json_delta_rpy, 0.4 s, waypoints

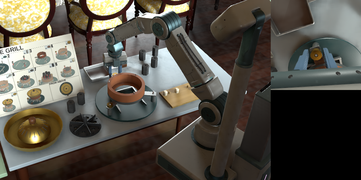R 648 2 71, 0 0 -100, -52 -86 0, 36. Base. Camera -508 1067 1259, 53 -56 -63, -71 -71 3

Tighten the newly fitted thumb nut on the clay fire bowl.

{"arm": {"position": {"x": -0.6, "y": -0.7, "z": 0.4}, "rotation": {"roll": 0.4, "pitch": 0.2, "yaw": 1.6}}}
